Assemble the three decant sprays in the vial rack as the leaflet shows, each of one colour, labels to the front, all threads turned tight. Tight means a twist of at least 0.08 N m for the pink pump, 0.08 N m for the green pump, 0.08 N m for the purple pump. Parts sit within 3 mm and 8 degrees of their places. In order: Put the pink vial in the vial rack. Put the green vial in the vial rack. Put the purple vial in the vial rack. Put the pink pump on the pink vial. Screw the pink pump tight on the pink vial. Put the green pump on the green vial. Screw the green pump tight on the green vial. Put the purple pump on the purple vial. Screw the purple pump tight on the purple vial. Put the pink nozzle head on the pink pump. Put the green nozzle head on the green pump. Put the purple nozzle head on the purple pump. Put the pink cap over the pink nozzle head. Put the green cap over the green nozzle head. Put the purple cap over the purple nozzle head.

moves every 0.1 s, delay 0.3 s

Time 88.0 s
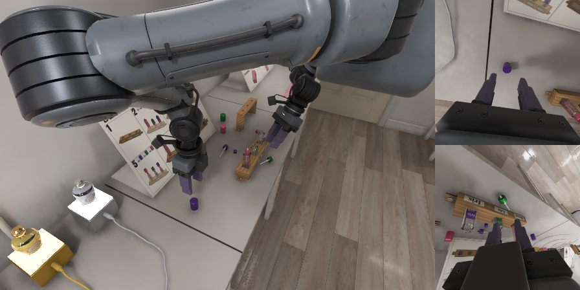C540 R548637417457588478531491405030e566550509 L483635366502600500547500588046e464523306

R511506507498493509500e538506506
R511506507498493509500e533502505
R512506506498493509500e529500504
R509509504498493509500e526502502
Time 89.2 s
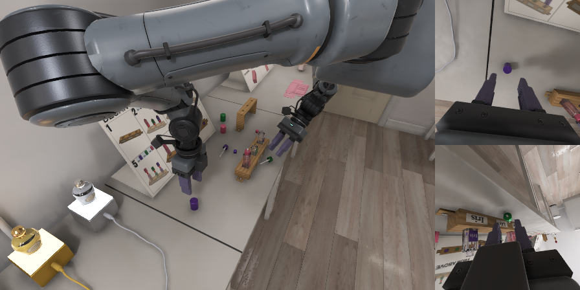C540 R553650420441571461553497415030e601562512 L483635365501600500547500588046e464523306

hold
hold
R500500500
hold
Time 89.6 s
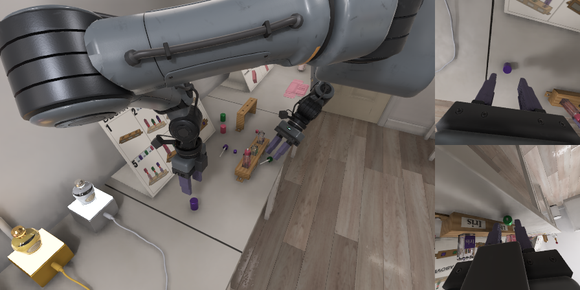C540 R551652419441571461553497415030e602565510 L483635365501600500547500588046e464523306

R500501499
R499502498e505503498
R498503497e507504497
R498503498500499500500e505503497
R498504498
R497504498
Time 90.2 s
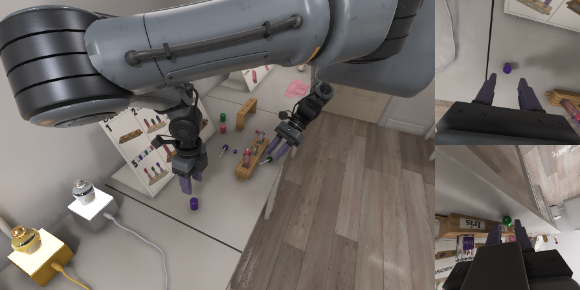C540 R551653418441571461553497415030e603565509 L483635365501600500547500588046e464523306

R496503497
R497504497
R498504498
R498502499
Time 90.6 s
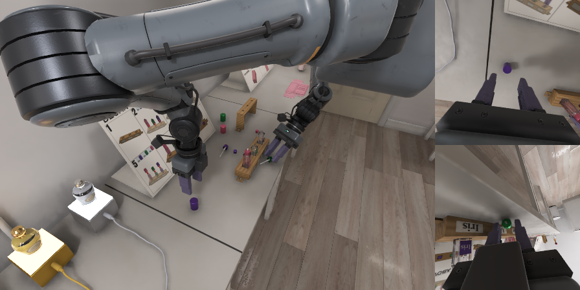C540 R550655417442571461554497416030e604566508 L483635365501600500547500588046e464523306

R499501500
hold
hold
R501500500500500500494
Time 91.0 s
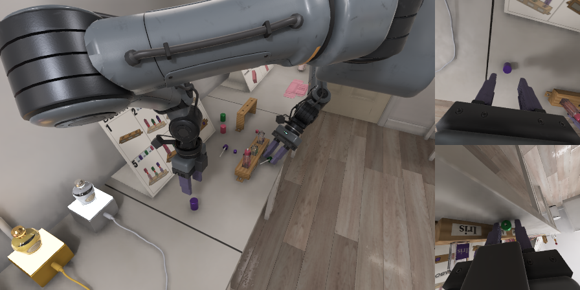C540 R549656416442571461554497416030e602568507 L483635365501600500547500588046e464523306

hold
hold
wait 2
R500500500500500500494
hold
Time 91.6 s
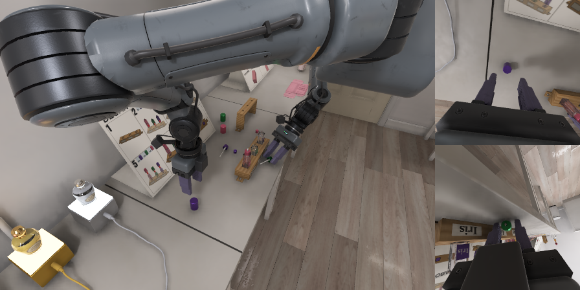C540 R549656416442571461554497416030e602568507 L483635365501600500547500588046e464523306

R500500500500500500494
hold
hold
hold
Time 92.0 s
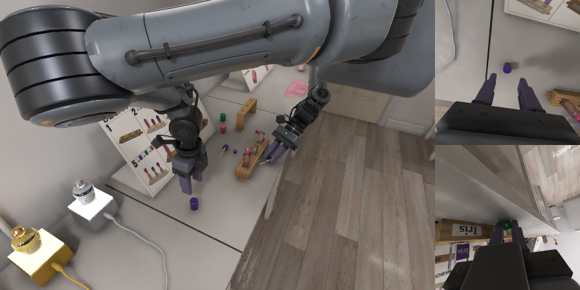C540 R549656416442571461554497416020e602568507 L483635365501600500547500588046e464523306

hold
R500497500
R500493500
R501489500
R502484500
R502479500
R502476500
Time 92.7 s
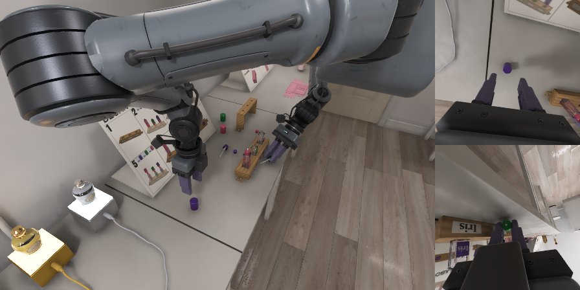C540 R549654416442571461554497416019e603567508 L483635365501600500547500588046e464523306

R502474500
R502474501500501500500
R501478500499504496500
R500483499497507491500
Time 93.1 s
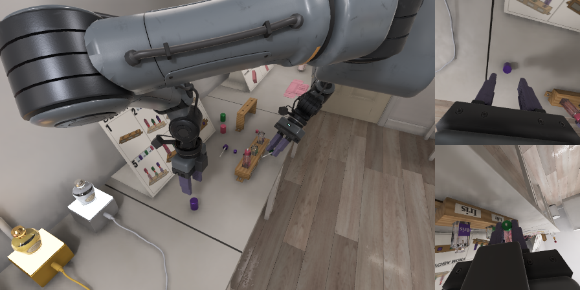C540 R550646416442571461554497416019e606563510 L483635366501600500547500588046e464523306

R499488499496509489500e492494504
R499492499496510488500
R499494498496510487500
R499495499496510487500
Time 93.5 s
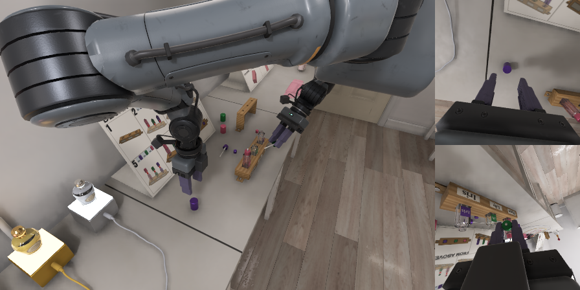C540 R551636416445574462548492413019e608560513 L483635365501600500547500588046e464523306

R498495500496510487500
R498495499495510487500
R498496499495510487500
R498497500496510487500
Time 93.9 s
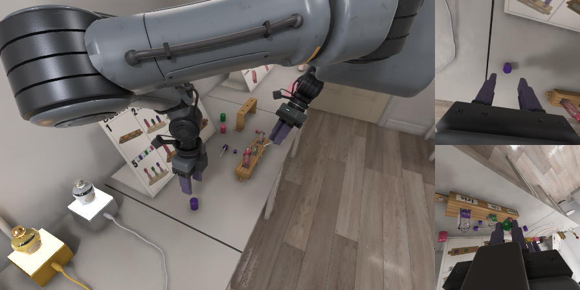C540 R550633416454582466531479407019e603557514 L483635365501600500547500588046e464523306

R498497501496510487500
R497497501496510487500
R497497501496510486500
R496497500496511486500
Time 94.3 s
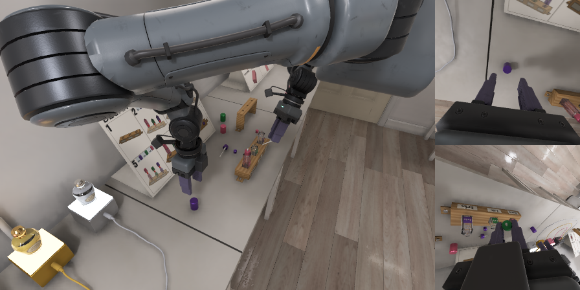C540 R549631416464587466512468406019e593554516 L483635365501600500547500588046e464523306

R496497501496511487500
R496496501496510487500
R496496501496510486500
R495497501496510487500
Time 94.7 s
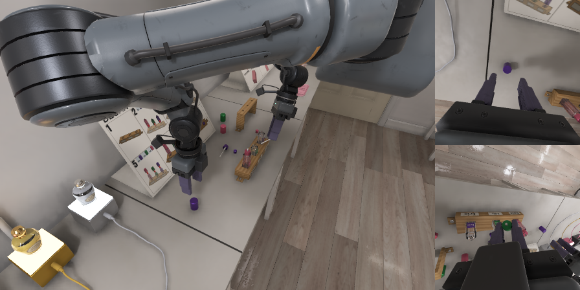C540 R547629416476591465490462408019e581552514 L483635365501600500547500588046e464523306

R495497501496510487500
R494497501496510487500
R494497500496510487500
R494497501496510488500
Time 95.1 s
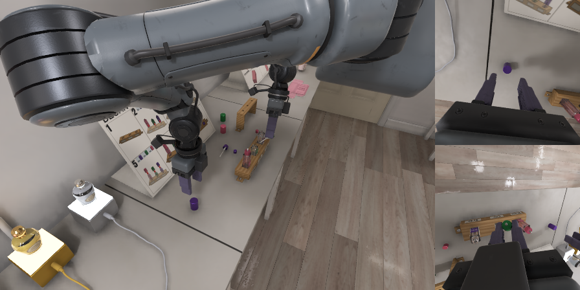C540 R545628417489592462468460414019e574549513 L483635365501600500547500588046e464523306

R495498502496510488500e495494500
R495498502496510487500
R494498502496510487500
R494497503496510488500
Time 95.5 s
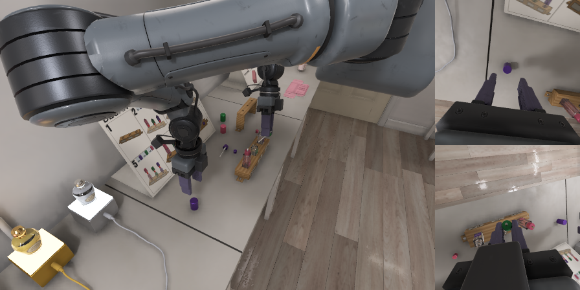C540 R543627417500590457448463423019e571547513 L483635365501600500547500588046e464523306

R495498503496510488500
R494499503496510487500
R493499502496510487500
R493499502496510488500
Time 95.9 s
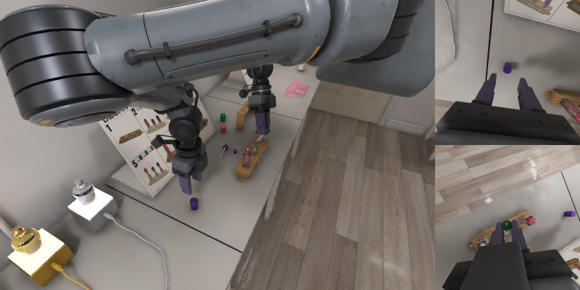C540 R540626418510586451430471435019e570546513 L483635365501600500547500588046e464523306

R493501503496510488500
R494502504496510488500
R494503504495510488500
R494504504496509489500
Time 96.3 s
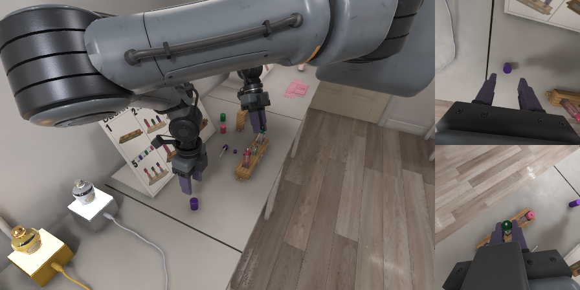C540 R537625420518580443416482448019e569547512 L483635365501600500547500588046e464523306

R496508503497507491500
R498511502498504495500
R499511501500502498500
R499508501
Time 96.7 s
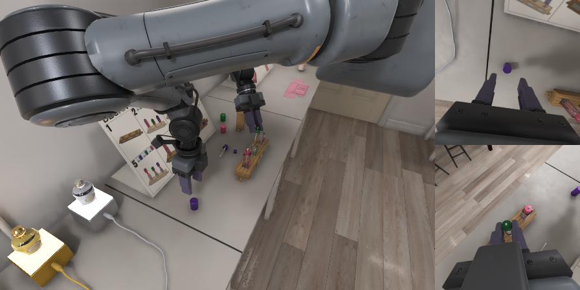C540 R535627422523573435407496462019e570549512 L483635366501600500547500588046e464523306

R499504500
hold
hold
R502500499
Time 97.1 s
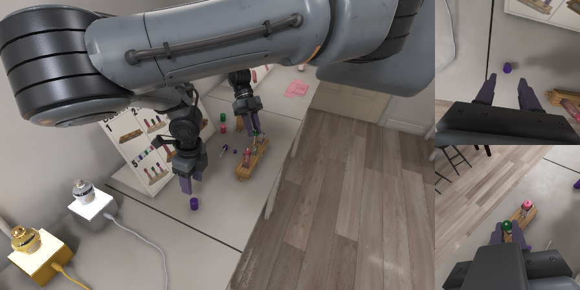C540 R534631422524571433406500466019e570551510 L483635365501600500547500588046e464523306

R502500498
R502502498
R502505499
R501508500
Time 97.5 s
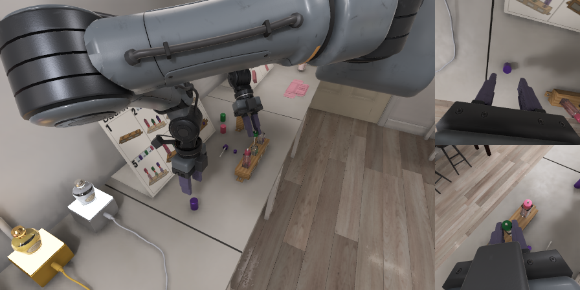C540 R534631422524571433406500466019e570551510 L483635366501600500547500588046e464523306

R500508500
R500507500
R500507501
R500508500
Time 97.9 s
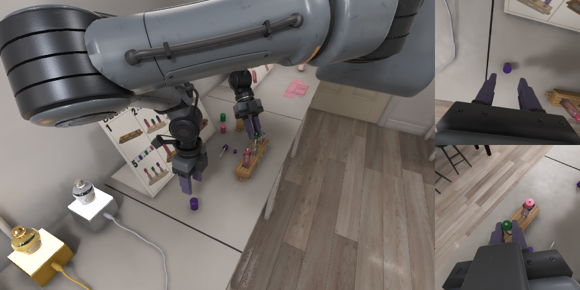C540 R535634421524571433406500466019e570552510 L483635365501600500547500588046e464523306

R500508499
R500508500
R500508501
R500507500
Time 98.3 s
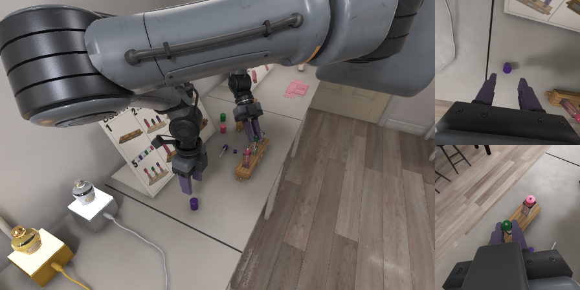C540 R535637421524571433406500466019e570554509 L483635366501600500547500588046e464523306

R500507500
R500506500
R500504500
R500502500
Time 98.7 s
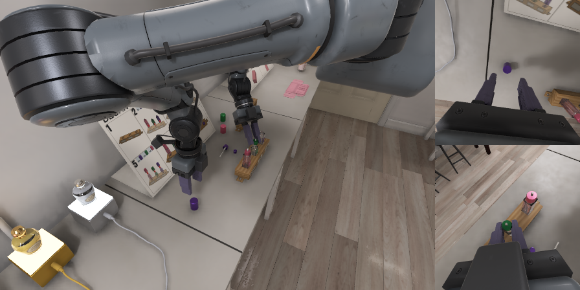C540 R535640421524571433406500466019e569555508 L483635365501600500547500588046e464523306

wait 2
R500501500
R499501500
R499502500
hold
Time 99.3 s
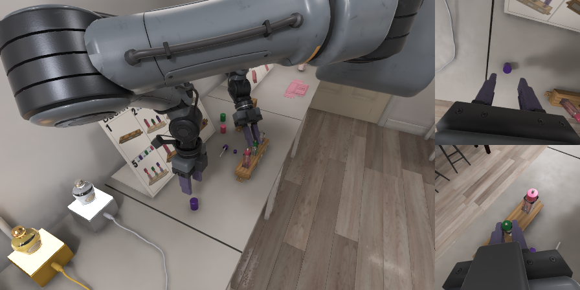C540 R535642421524571433406500466019e569556507 L483635365501600500547500588046e464523306

R500502499
R500503499
hold
hold
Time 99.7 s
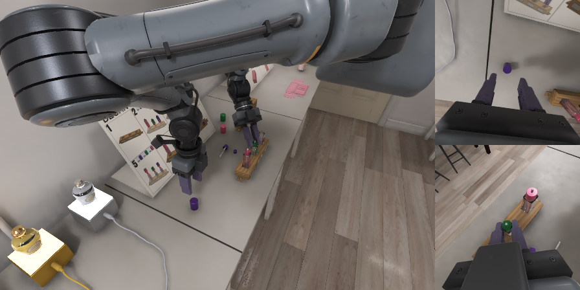C540 R535642422524571433406500466019e569556507 L483635366501600500547500588046e464523306

R500503499500500500514
hold
hold
hold
hold
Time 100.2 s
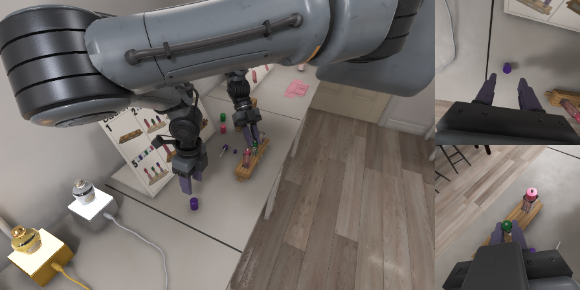C540 R534642422524570433406500466019e568556507 L483635366501600500547500588046e464523306

hold
hold
hold
R500499501502498501500
R500498501504496502500
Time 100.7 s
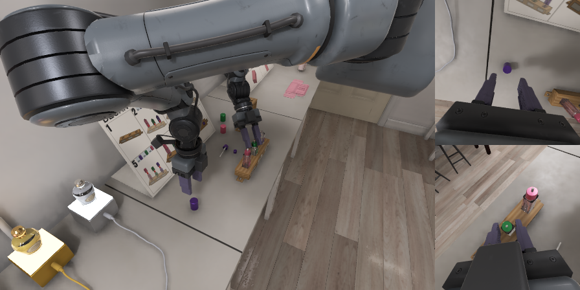C540 R535643421524570433406500466033e568557506 L483635365501600500547500588046e464523306

R500498500506493503500
R500498500507490503500e481491495
R499498501508489504500
R499497501508489504500
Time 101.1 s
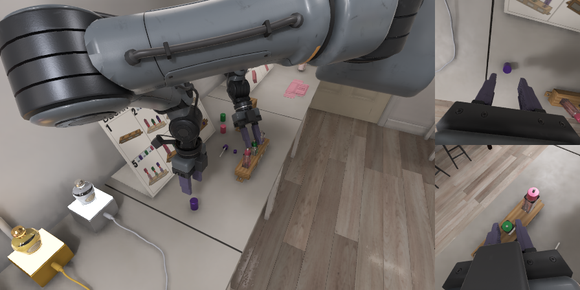C540 R535643422525573437408499462033e567556506 L483635366501600500547500588046e464523306

R500497500507489505500
R500498500507489505500
R500499501508489505500
R499499500507489506500
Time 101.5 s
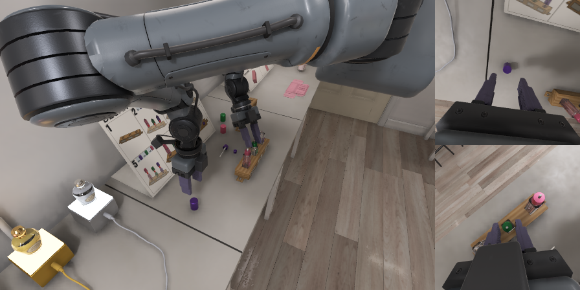C540 R534642422530582451415499447033e559552504 L483635365501600500547500588046e464523306

R499498500507489506500
R500498500507489506500
R500499500506490507500
R500499500505490507500
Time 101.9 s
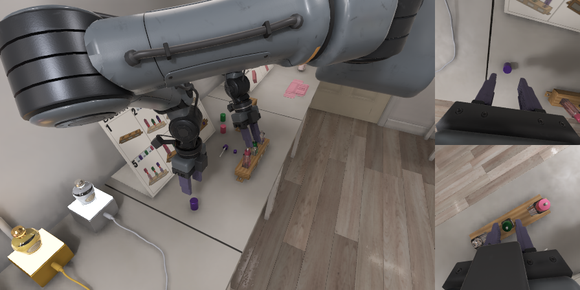C540 R534641422530589465425499433033e553550500 L483635365501600500547500588046e464523306

R501499500506489507500
R500499500506489507500
R499499500505489507500
R500499500504489507500
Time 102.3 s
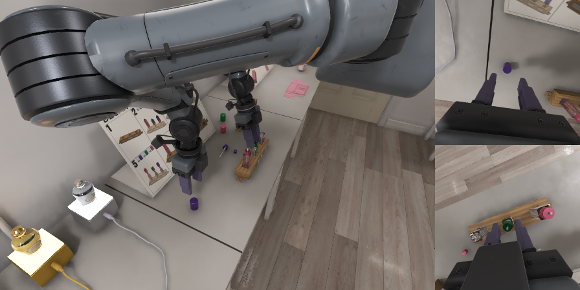C540 R534640422525594478437498422033e548547497 L483635366501600500547500588046e464523306

R500499500504489508500
R501500500504489508500
R500500500504490508500
R500499500503490509500
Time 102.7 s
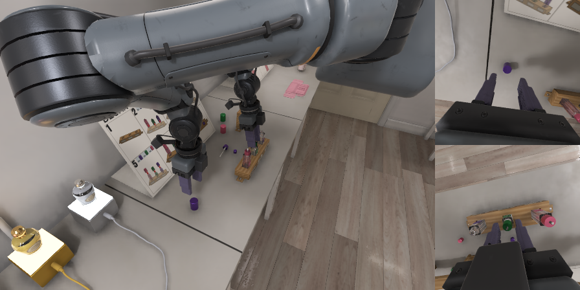C540 R534640422517598489452498412033e543546494 L483635365501600500547500588046e464523306

R500500500503489508500
R500500500503488507500
R500500499501484505500e494493496
R500500500500481502500
